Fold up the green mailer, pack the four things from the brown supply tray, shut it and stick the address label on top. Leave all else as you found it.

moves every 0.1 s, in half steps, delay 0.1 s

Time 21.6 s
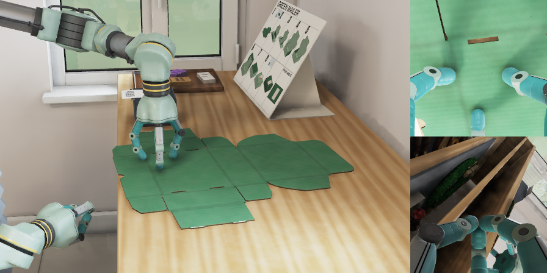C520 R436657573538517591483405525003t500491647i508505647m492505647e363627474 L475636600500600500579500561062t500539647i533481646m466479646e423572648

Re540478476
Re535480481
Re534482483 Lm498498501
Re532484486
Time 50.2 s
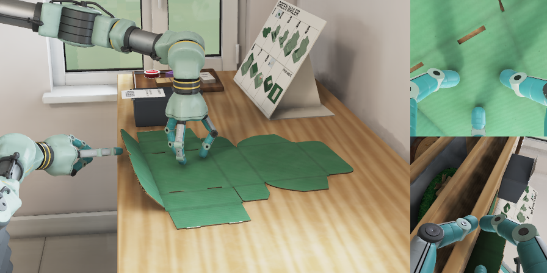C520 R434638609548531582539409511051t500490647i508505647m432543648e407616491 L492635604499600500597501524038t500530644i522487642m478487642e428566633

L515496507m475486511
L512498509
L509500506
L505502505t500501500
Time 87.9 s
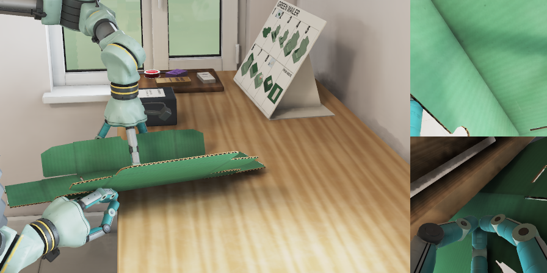C520 R456633537561497579458414529003t500491647i508505647m493506647e401583447 L458635595498600504534504406100t500598639i530482650m465479646e425560653

R506486518476494487500m499503502
R508484520472492486500m497503500
R510484521472492486500m493504500
R510482521470490485500m492506500
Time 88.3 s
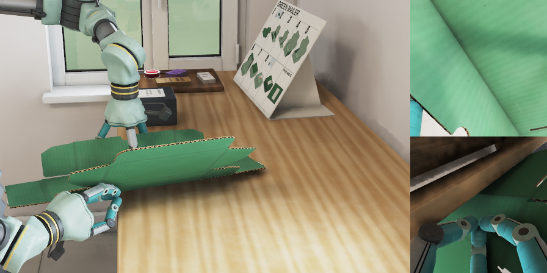C520 R457632539558503581451421537002t500491647i508505647m493504647e401581446 L458635595498600504533505406100t500598639i530482650m465479646e425560653

R512482519471490483500m492506500
R512480521471490483500m493507500
R510482521471490483500m495508501
R509482523471490483500m497508503e518476504
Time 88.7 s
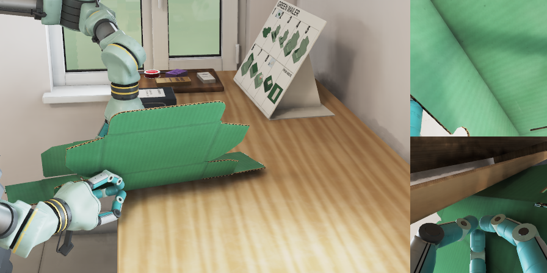C520 R459630542554511583443432546005t500491647i508505647m489505645e403577446 L458635595498600504534505406100t500598639i530482650m465479646e425560653

R509484524473488484500m503505503
R509482526473488484500m509500501
R509484526473488484500m510498500
R507484526473488484500m507496500 Lt500499501
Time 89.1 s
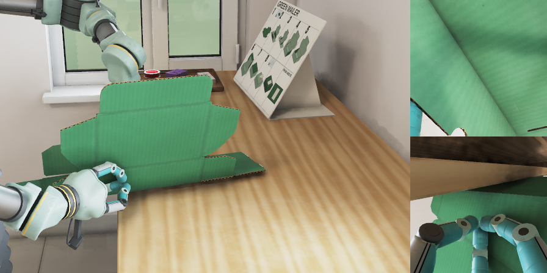C520 R461628545551519584434446552002t500491647i509505647m495506646e405574446 L458635595498600505534505406099t500596640i530482650m465479646e425560652

R507486526473488484500m502497500 Li500501500
R507486526473486484500m495499501 Lt500501499
R508486530473486484500m490502500
R505488532472486486500m490502500
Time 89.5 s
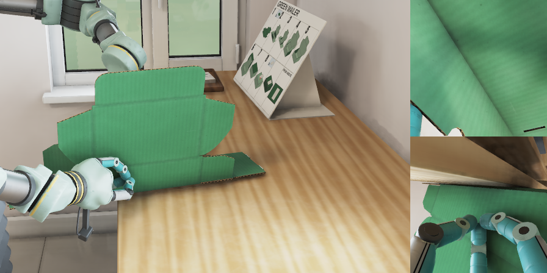C520 R462626549547527584426461554001t500489647i510504647m496502646e407572446 L458635595498600506534506406098t500595641i530482650m465479646e425560652

R504492536472486488500m490503500
R504492536472486488500m490506501
R505492534472486488500m492509502
R506492530476488489500m495511505 Lm499501501
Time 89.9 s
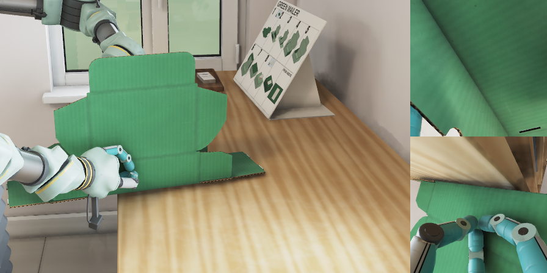C520 R463625553543536583419475553005t500490647i508504646m488503644e413567450 L458635595498600506534506406099t500596640i530482650m465479646e425560652

R504494521479492491500m503509503
R501496515m510505501
R500496508492498498500m512501499
Rm509497499 Lm500502500
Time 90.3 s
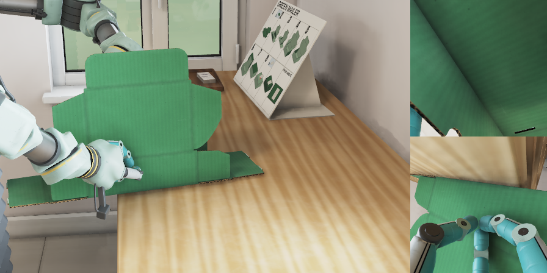C520 R464624556541543581416484551003t500490647i508505647m494508646e421557455 L458636595497600506533507406100t500596640i530482650m464479647e425560651

R497500503m504494500 Lm501502500
Rm498493501 Lm501503500
Rm492493501 Lm502503499
Rm487497500
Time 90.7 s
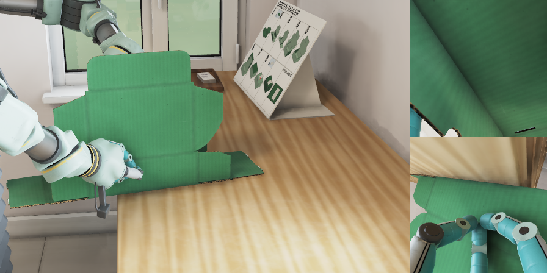C520 R464624556540543580416484551001t500489647i510504647m497502647e422556456 L458636595497600507533507406099t500596640i531482650m464479647e425560651

Rm489500500 Lm501502498
Rm494504501
Rm498510501 Lm500501499
R497498505498500500500m502515502 L498496502494500499500m499501500
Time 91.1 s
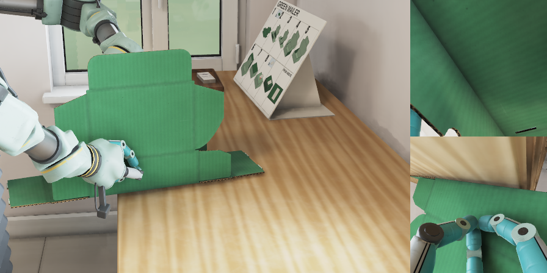C520 R464625556540544580416484551004t500490647i508504646m489500646e422556456 L458636595497600507533507406099t500596640i531482650m465480646e425560651

R496498507m503516503 L496494501491498496500m499501501
R495498513496498499500m504516503 L495492503483498494500m499502502
R496498518494498499500m503509502 L497490505477500493500m500504502
R495498521494498499500m500501502 L497490505473500492500m501506501
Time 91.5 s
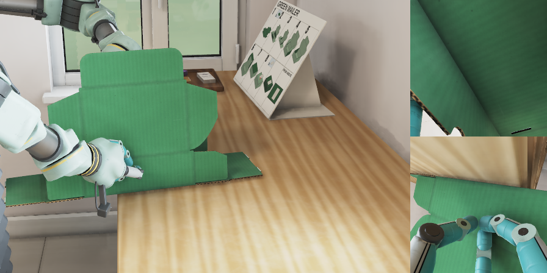C520 R464624557540544580415485551006t500490647i508505646m495513647e423555457 L457635596500600501534501406100t500596640i530482650m464477647e424561654

R495498523494498499500m496491502 L497490505473500492500m501508500
R496498520496498499500m492486501 L497492503477500493500m502509498
R497498516496498499500m491487499 L498492502483500494500m500507498
Rm490491498 Lm499503498
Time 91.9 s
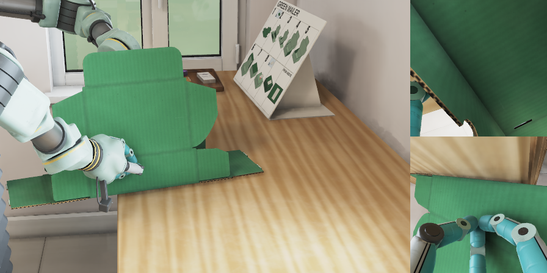C520 R464624560540546579415487550002t500490647i508503646m491501648e426552461 L457634596503599487533487407099t500596640i531481650m464482647e420564663

Rm497499499 Lm499500498
Rm503506500 Lm499498498
R495500503m506509501 Lm500496499
Lm501496501
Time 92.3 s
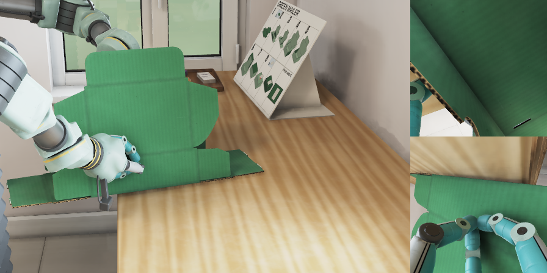C520 R464624561540547579415488550004t500490647i508502646m488500647e427551462 L457634596505599484533484407101t500596640i531480650m463480645e418565665

Rm504505500 Lt500491505m501500502
Rm504507500 Lt500490505m501502502
Rm504508500 Lt500485507
Rm503509501 Lt500484506m501504500
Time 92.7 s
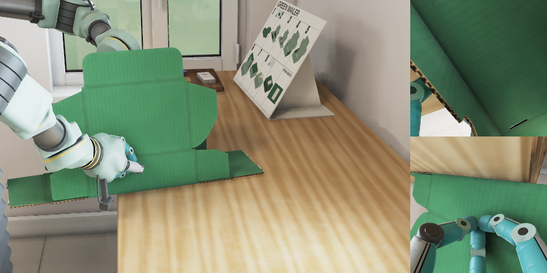C520 R464624561540547579415488550002t500490647i508504646m493504646e427551462 L457634596504599484533484407096t500588644i532479650m464477647e418565665

Rm500508501 Lt500484505m501506499
Rm497506502 Lt500484504m501508498
Rm494503502 Lt500483503m500508498
Rm491500503 Lt500483502m500508498
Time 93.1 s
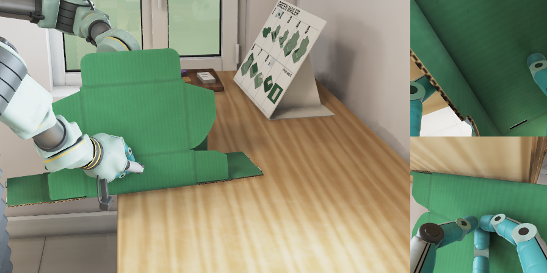C520 R464624561540547579415488551003t500490647i509505647m494508646e427551462 L457634596504599484533484407081t500568651i531481650m464480647e418565665

Rm490498503 Lt500483502
Rm491498503 Lt500483501m502504500
Rm494499503 Lt500484500m502501501
Rm500501502 Lt500489499m503498502
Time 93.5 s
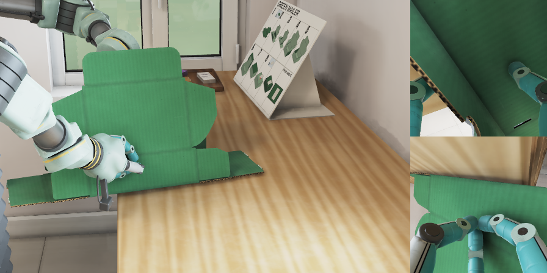C520 R464624561540547579415488551006t500490647i508504646m486503648e427551462 L457634596504599484533484407065t500546653i531482650m464482646e418565665

Rm507504500 Lt500492498m504496501
Rm513507497 Lt500494498m503495501
Rm514509495 Lt500495498m502496500
Rm512510494 Lt500495498m499499499
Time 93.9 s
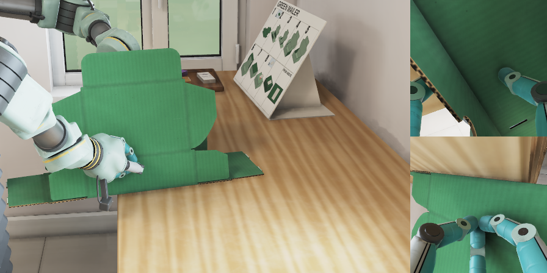C520 R464624561540547579415488550002t500490647i508505646m494505647e427551462 L457634596504599484533484407058t500534651i531481650m467476648e418565665

Rm506507496 Lt500495497m495503498
Rm498502499 L498498502498500500500t500495497m493505498
R499498506496498499500m492497502 L498496502494500499500t500496498
R500498508492498498500m489493505 L498494502489500495500m497507499
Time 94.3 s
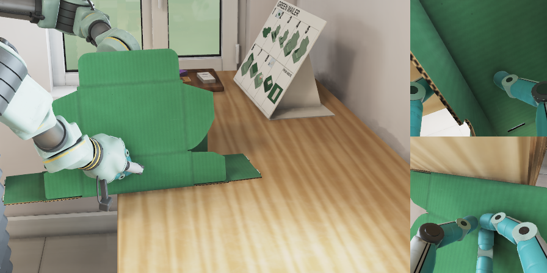C520 R464624561540547579415487550004t500490647i510504647m499510643e427551462 L457634596505599484533483407056t500528647i530481650m463476646e418565665

R503498515488496497500m487490505 L497494503483500494500m500509500
R504498519485494495500m489488503 L497492505477500493500m502509501
R503500523483492494500m491492503 L497492505473500492500
R503500523481492494500m500501501 L497490505471498492500
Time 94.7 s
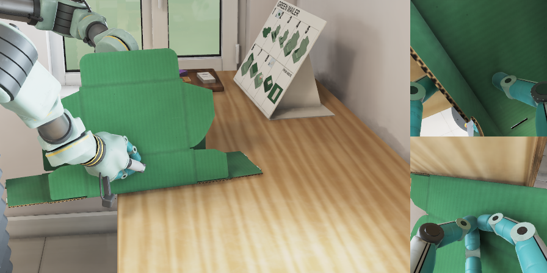C520 R465625562539551577413492549006t500490647i508502646m485497647e430547466 L457633596507596475532474409054t500527647i530481650m461481647e415567669

R505500522480492496500m506508500 L497490503471498492500
R505498522482492496500m508508498 L497490503472500490500
R507498522484494499500m505505498 L497492503472500490500e458542534
R506500520484494499500m506507498 L497492505470500489500
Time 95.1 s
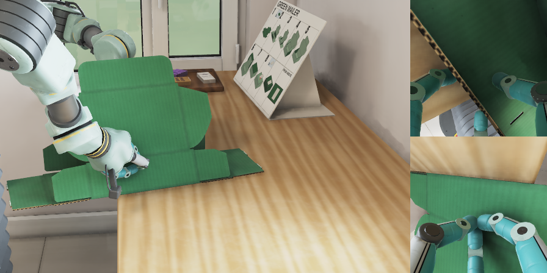C520 R466626565536558573411499545003t500490647i508502646m490502647e435539475 L457632597512591460531458415054t500527647i530480650m462482647e409572676

R506502520486494499500e518478549 L497494505469500491500
R504504519486494497500m502504500e515486544 L497494505469500491500
R502506519488496499500m499501501e512492538 L495496505471500492500
R500508518488496499500m496499503e512494538 L495498505471500492500
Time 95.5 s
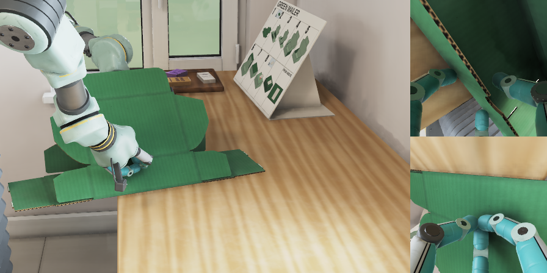C520 R467626568534564569409504542002t500490647i508503646m494507645e438534483 L457631598517582445529443423054t500527647i531480650m463484647e401579682

R500508518490496500500m494498503e511498533 L495498503475500492500m502494500
R500508516492496500500m492498504e510500529 L498496502481500494500m502492499
Rm492500504e507504522 L498498500489500495500m501491499
Lm500497500
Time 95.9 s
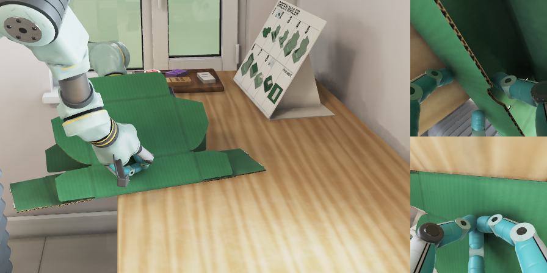C520 R467627570533567566408506540002t500490647i506501645m490501647e439532488 L457631599520574436526432431056t500527647i532477650m465478647e395583685

R498504508498500500500 Lm499502500
hold
Lm500503500
hold
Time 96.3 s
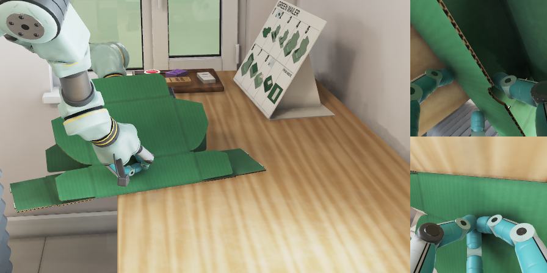C520 R467628570533568565408506540003t500490647i506502644m488500648e439531490 L457631599521573435526431432056t500527647i532477650m464478646e394584686

hold
hold
hold
hold
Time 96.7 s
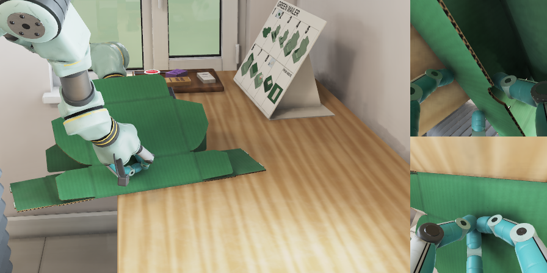C520 R467628570533568565408506540003t500490647i506502644m488500648e439531490 L457631599521573435526431432056t500527647i532477650m464479646e394584686

hold
hold
hold
R499504506 Lt500500499
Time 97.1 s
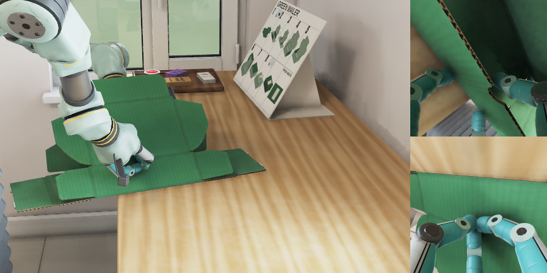C520 R467628570533568565408506540003t500490647i506502644m488500648e439531490 L457631599521573435526431432056t500527647i532477650m464479646e394584686

R498508508
R496510509e503520503 Lt500500499
R496512509
R496514509m505507498 Lt500501500
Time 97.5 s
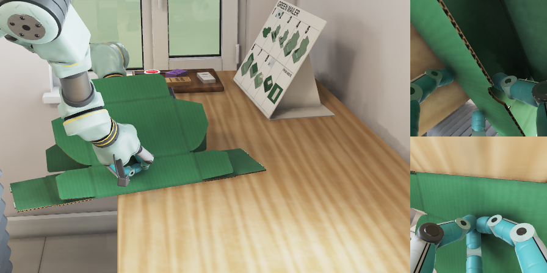C520 R467628571533568565408507540003t500490647i505501644m487500648e440532490 L457631599521573435526431432055t500526646i532477650m464479646e394584686

R498514510m508512497 Lt500501501
Rm508513497 Lt500502501
Rm509512496 Lt500502502
Rm509512498
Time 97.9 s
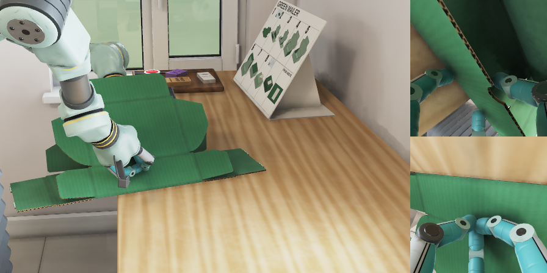C520 R467629571534568565409507540001t500489647i504501643m490503645e440533490 L457631599521573435526431432056t500527647i533477650m464479646e394584686

R494510509m509512500
hold
hold
Rm498499504
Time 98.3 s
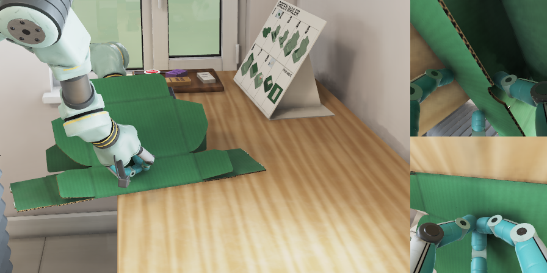C520 R467628571534568565409507540000t500490647i505502644m493505644e440533490 L457631599521573435526431432057t500528648i533477650m464479646e394584686

Rm499498503
Rm498498503
Rm497502504
Rm496506504
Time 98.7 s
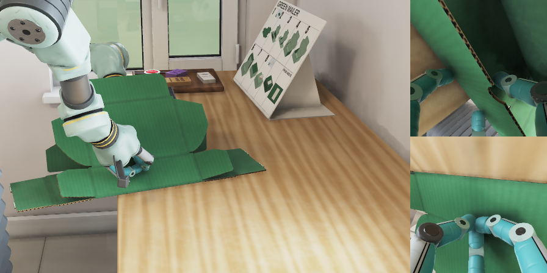C520 R467629571533568566408507540000t500489648i505500644m492501646e440533490 L457631599521573435526431432057t500528648i533477650m464479646e394584686

Rm495511505
hold
hold
hold
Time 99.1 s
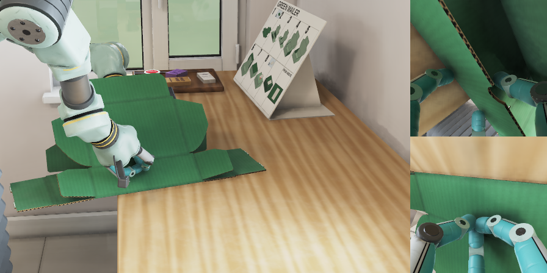C520 R467629571533568566409507540000t500489648i505501644m492501646e440533490 L457631599521573435526431432056t500528648i533477650m464479646e394584686

hold
hold
hold
hold
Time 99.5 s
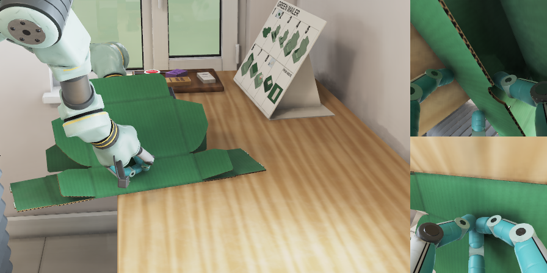C520 R467629571534568565409507540000t500489648i505501644m492501646e440533490 L457631599521573435526431432056t500528648i533477650m464479646e394584686

hold
hold
hold
hold
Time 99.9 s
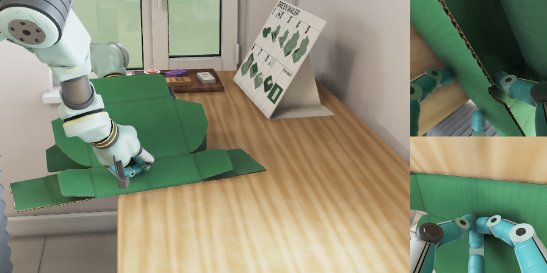C520 R467629571534568565409507540000t500489648i505501644m492501646e440533490 L457631599521573435526431432056t500528648i533477650m464479646e394584686

L497498493
hold
hold
hold
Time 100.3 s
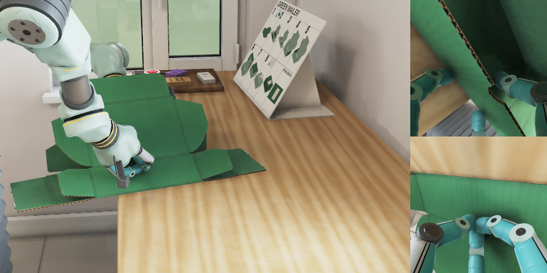C520 R467629571533568565409507540000t500489648i505501644m492502646e440533490 L457631599521573435526431432056t500528648i533477650m464479646e394584686

hold
hold
hold
hold
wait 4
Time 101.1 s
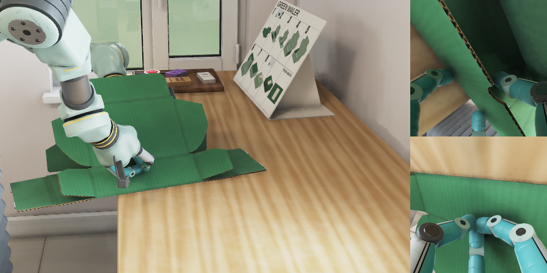C520 R467629571533568565409507540000t500489648i505501644m492502647e440533490 L457631599521573435526431432056t500528648i533477650m464479646e394584686

hold
hold
hold
hold
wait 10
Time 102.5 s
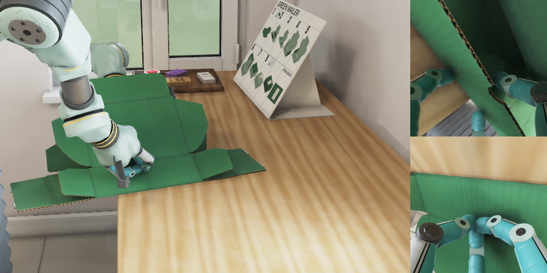C520 R467629571533568565409507540000t500489648i505501644m492502647e440533490 L457631599521573435526431432056t500528648i533477650m464479646e394584686

hold
hold
hold
hold
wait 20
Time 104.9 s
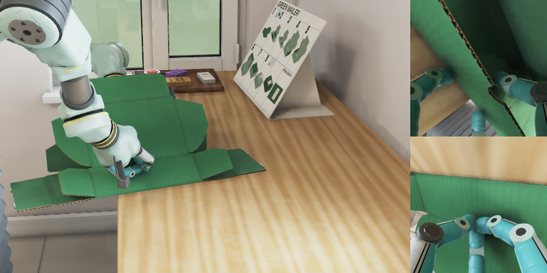C520 R467629571533568565409507540000t500489648i505501644m492502647e440533490 L457631599521573435526431432056t500528648i533477650m464479646e394584686

hold
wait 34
R498502500502502502500
R499498494505504503500
R503490484511508505500e491516465
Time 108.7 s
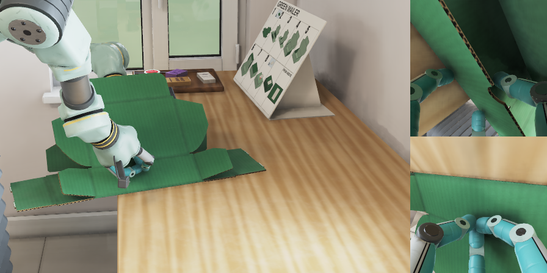C520 R467629571533568565409506540000t500489648i505502644m492502647e440533490 L457631599521573435526431432056t500528648i533477650m464479646e394584686

R505482479517510506500m499504499e485522448
R508478473521512509500m498505498 L496498491504502501500
R506478471522514511500m496504499 L496498491508502502500t500498498
R505482468522514511500m499500499 L496498491518500504500
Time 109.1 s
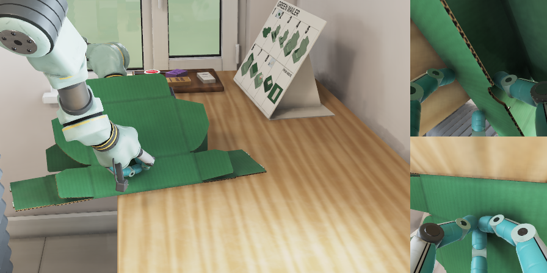C520 R468627569535564569411500545003t500490647i507504646m491507647e437536482 L457631599521573435526431432055t500528648i532479650m464479646e394584686

R499488467524514513500m501497500 L498498491523500505500t500499499
R497492469523514515500m504494500 L498500491527500506500
R495496468523516517500m503496500 L499500494529500506500
R495498468521516517500m501499500 L499500494529498506500
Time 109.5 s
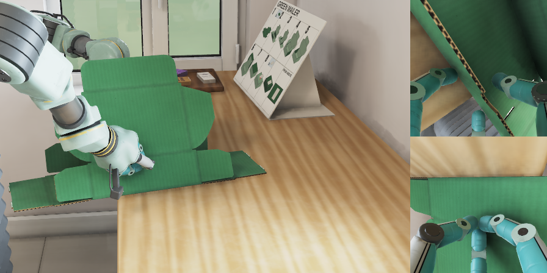C520 R468625564536557574415487551003t500490647i508504646m491505646e432543470 L457631597519580443528440425053t500526646i531481650m464479646e399581683

R495500466520516519500 L499500494529498506500
R495502466518514520500 L499500494529498506500
R497504467518514522500m500501500 L499500494529500508500
R497506469515514524500 L501500494528500510500
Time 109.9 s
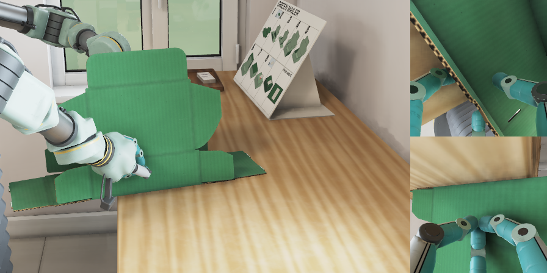C520 R468625558537552577422472556002t500490647i508505646m492504646e426551460 L457632597516589457530455416053t500527647i531482650m464479646e406575679

R497506469515514526500 L501500494528500510500
R497508467511514525500 L501500494528500510500
R498508463509512526500 L501500496528500510500
R499506457507510524500 L501500496526500510500
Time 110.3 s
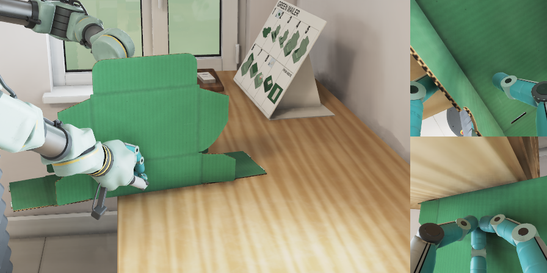C520 R468626553536551578432456559003t500490647i508505646m492505647e420557454 L457633596511596473533471410053t500527647i530482650m464479646e413570671

R498500452505508524500 L501500496526500510500
R503490441502508521500e466502468 L501500496528500510500
R504478433500508518500 L499500496528500510500
R508472426498506518500 L498500498523500509500
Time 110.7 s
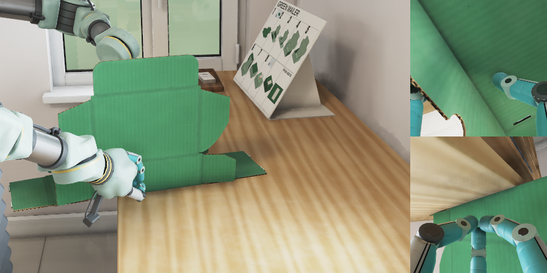C520 R468627545533553578442445561003t500490647i508505646m492505647e415558449 L457633596505599488534487407052t500527647i530482650m464479646e419565663

R509470424499506516500 L498500500517500506500
R510466426499506516500
R507466430499506514500 L500498502506500501500
R515470432499504514500
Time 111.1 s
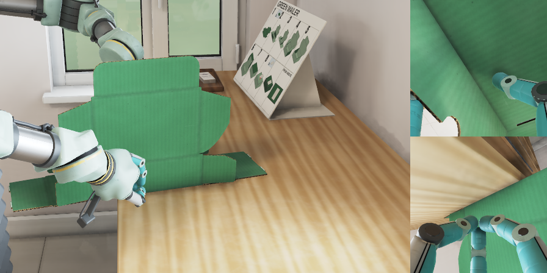C520 R470623532530557577451441563003t500490647i508505646m492505647e407556443 L457634595500600499534499406052t500527647i530482650m464479646e423561656

R523476433501502513500e480510487
R535482434503502513500e489526495
R541486435504500511500e496534501
R539490445502500509500e503532507
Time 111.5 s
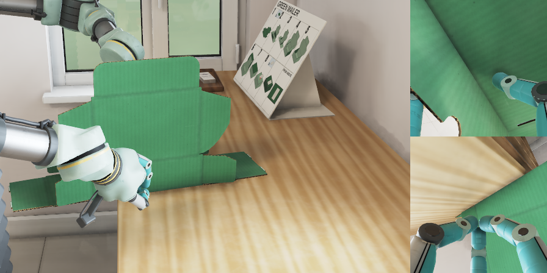C520 R473619520527559576457437564003t500490647i508505646m492505647e403556440 L458634596500600501534501406052t500527647i530482650m464479646e423561656

R529492459503500507500e508526510
R517494477e508516508
Re507510506
hold
